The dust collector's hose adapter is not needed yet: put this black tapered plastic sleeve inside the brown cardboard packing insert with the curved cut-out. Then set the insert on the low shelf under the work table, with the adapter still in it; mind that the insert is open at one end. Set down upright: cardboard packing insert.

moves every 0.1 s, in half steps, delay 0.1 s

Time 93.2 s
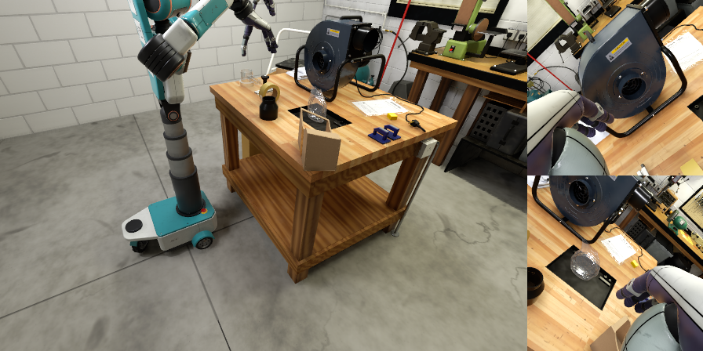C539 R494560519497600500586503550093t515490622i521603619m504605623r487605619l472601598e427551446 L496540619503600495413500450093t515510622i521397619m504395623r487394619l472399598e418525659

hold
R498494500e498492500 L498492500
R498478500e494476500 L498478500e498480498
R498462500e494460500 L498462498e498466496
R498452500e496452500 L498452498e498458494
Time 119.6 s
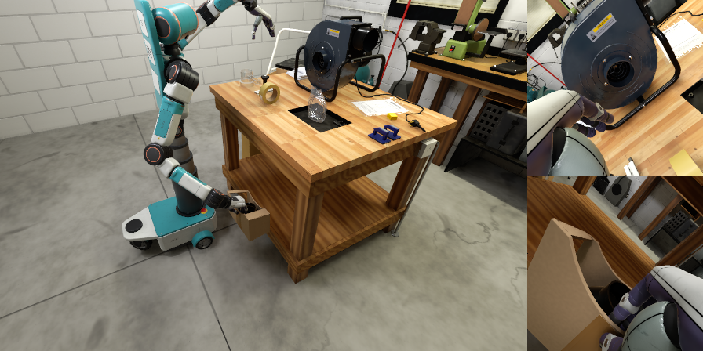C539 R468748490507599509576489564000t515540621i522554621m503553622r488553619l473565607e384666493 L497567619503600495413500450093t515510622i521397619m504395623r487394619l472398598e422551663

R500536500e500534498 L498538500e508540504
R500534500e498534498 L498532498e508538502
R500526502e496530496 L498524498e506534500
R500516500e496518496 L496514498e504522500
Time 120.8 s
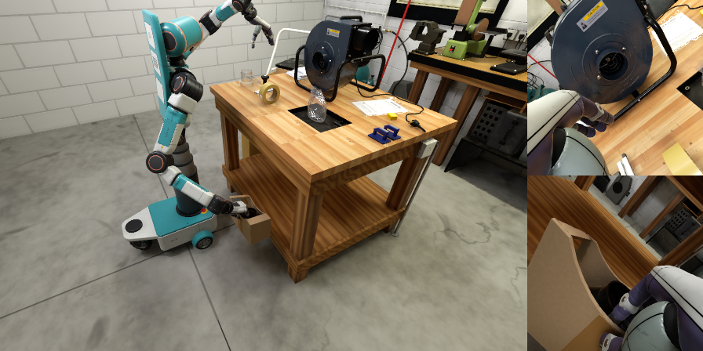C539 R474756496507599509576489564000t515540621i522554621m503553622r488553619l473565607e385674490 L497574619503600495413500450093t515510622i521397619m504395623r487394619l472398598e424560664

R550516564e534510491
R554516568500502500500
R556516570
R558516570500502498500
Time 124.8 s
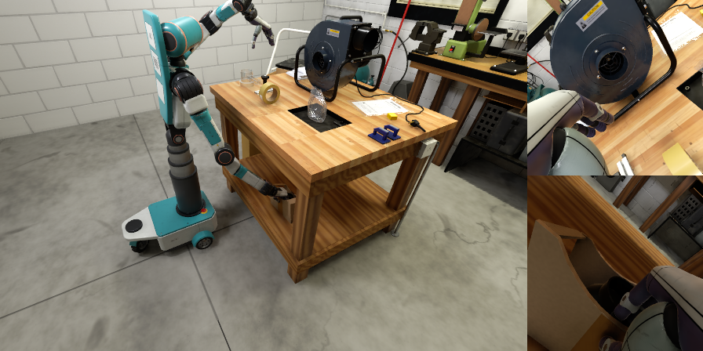C539 R527787558507599507581490557004t514537621i520555621m505555622r488555619l473566607e450686528 L496574619503600495413500450093t515510622i521397619m504395623r487394619l472398598e424560664

Rt500496500i500504501m500505500r500505500l500505500
Rt500491500i500511502m500510500r500508500l500507500
Rt501492501i501513502m500510501r499510500
Rt501495501i501508501r499508500l500506500
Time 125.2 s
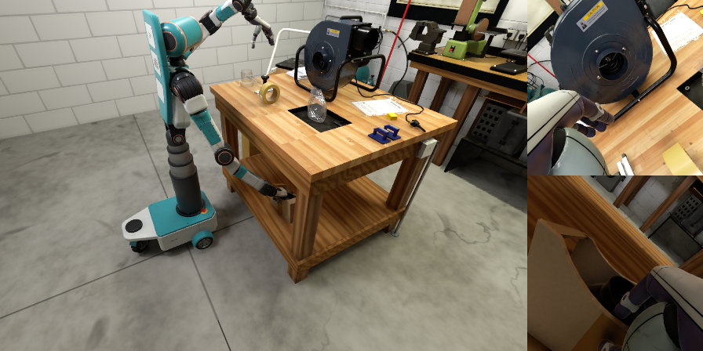C539 R527788558507599507581490557020t515530621i520564623m505563622r488562619l473572607e450686528 L496574619503600495413500450093t515510622i521397619m504395623r487394619l472398598e424560664

Ri501502500l500503500
Rm499501500l500501500
R502488498m499501500l500498500
R500466496 L498498500
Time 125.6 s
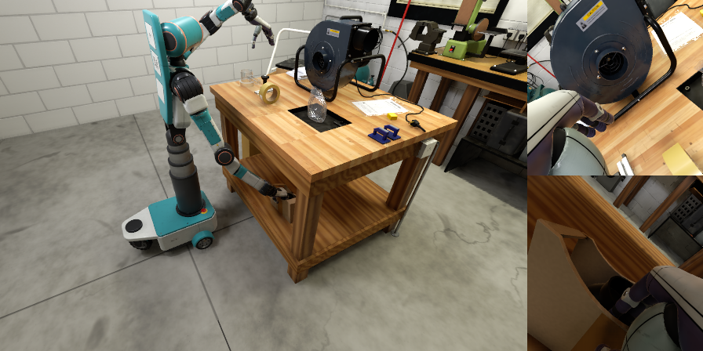C539 R527786557507599507582490557024t515528622i521566623m504566623r487567619l473574607e448686527 L496574619503600495413500450093t515510622i521397619m504395623r487394619l472398598e424560664

R496446500l500497500
R496434506 L500500502
R496426492t500497500i500504500m500504500r500504501l500502500
R491424468t500496500
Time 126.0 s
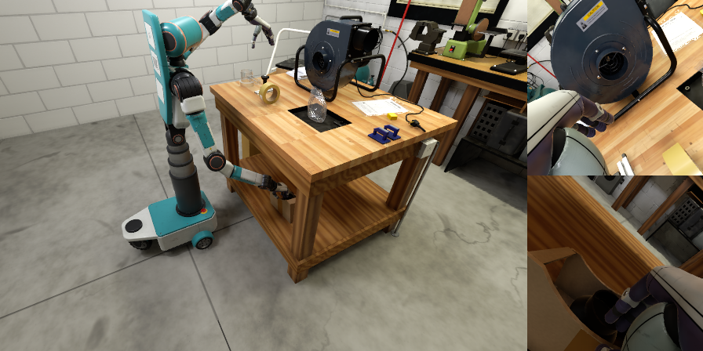C539 R526773557507599507581490557025t515528622i521567623m504567623r487568619l473573608e436688516 L497574619503600495413500450093t515510622i521397619m504395623r487394619l472398598e424560664

R484444439t500497500r500503500l500502500
R479478413t500495500i500505500m500505500r500505500l500503500e470488439
R478500397t500498500i500502500m500503500r500503500l500502500
R478504395t500495500i500505500m500505500r500505500l500505499
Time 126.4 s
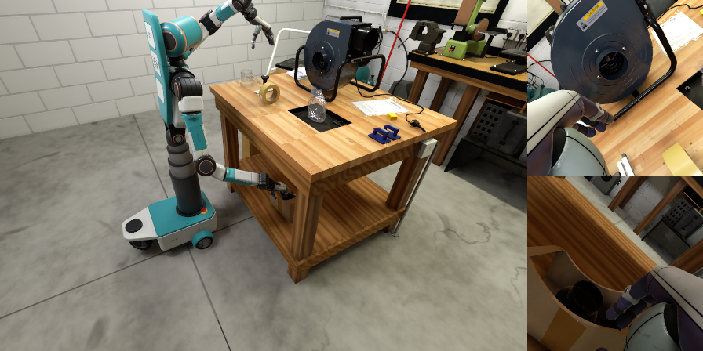C539 R522766540507599507581490557035t515523622i521573623m504573623r487573620l473577607e429686503 L497574619503600495413500450093t515510622i521397619m504395623r487394619l472398598e424560664

R479504409t500498500i500502500m500501500r500502500l500501500
R485502429t500495500i500505500m500504500r500504500l500504499
R490502454t500493500i500507500m500507500r500506500l500506499
R495500480t500490500i500509500m500510500r500510500l500508498
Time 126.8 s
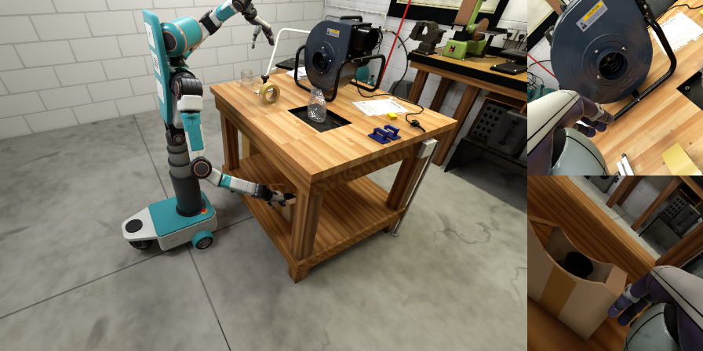C539 R519767524507599508581490557045t515518622i521578623m504577623r487578620l473581607e427682494 L496574619503600495413500450093t515510622i521397619m504395623r487394619l472398598e424560664

Rt500489500i500511500m500511500r500511500l500508498
Rt500488500i500511499m500511500r500511500l500508497
Rt500491500i500508499m500508500r500508500l499507497
Rl499504498
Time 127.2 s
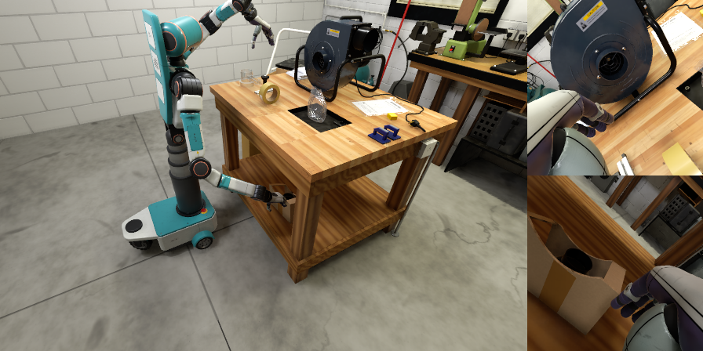C539 R518767523507599507581490557071t515505622i521591622m504591623r487591620l473591603e427682493 L496574619503600495413500450093t515510622i521397619m504395623r487394619l472398598e424560664

hold
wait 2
R500500500
hold
hold
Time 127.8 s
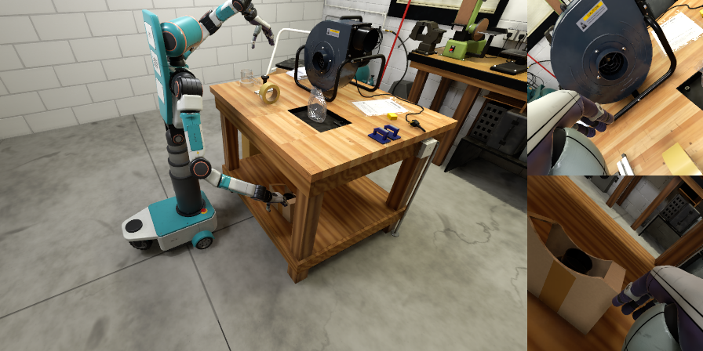C539 R518767523507599507581490557075t515503622i521592622m504592623r487592620l472593602e427682493 L496574619503600495413500450093t515510622i521397619m504395623r487394619l472398598e424560664

hold
hold
hold
hold
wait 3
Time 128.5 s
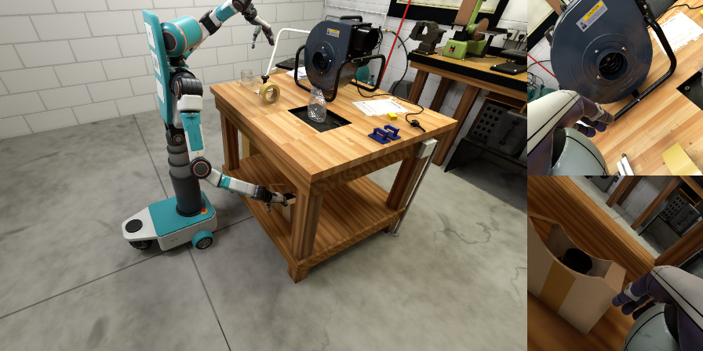C539 R518767523507599507581490557075t515503622i521592622m504592623r487592620l472593602e427682493 L496574619503600495413500450093t515510622i521397619m504395623r487394619l472398598e424560664

hold
L498498500
hold
hold
hold
hold
hold
hold
hold
hold
R500498500
hold
R500500500
hold
hold
hold
hold
hold
hold
hold
hold
hold
hold
hold
hold
hold
R502498502
hold
hold
hold
R498500498
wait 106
done
